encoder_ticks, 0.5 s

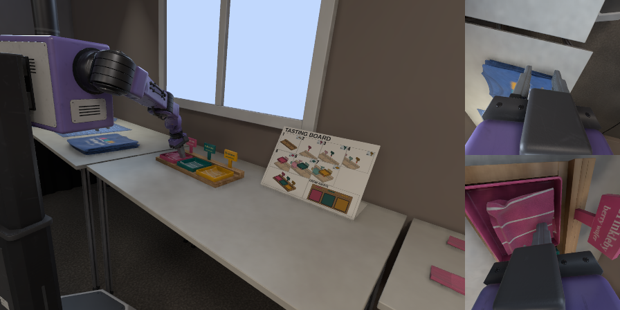R joints 70 -9 78 25 -90 -65 -19, 671 -24 35, 34 -6 -94, 93 -15 34, 0. L joints 46 77 123 120 46 94 88, 446 323 171, 14 -3 -99, -96 25 -14, 44. Torso joints 842. Base. Camera -434 -860 473, 86 41 -29, 45 -89 8
2844,1946,2933,2334,1020,1308,1835,0,2572,2928,3450,3414,2566,3118,3048,44,842,0,0,2048

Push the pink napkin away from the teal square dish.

2879,2025,2967,2506,984,1231,1952,10,2572,2928,3450,3413,2566,3118,3048,44,842,0,0,2048
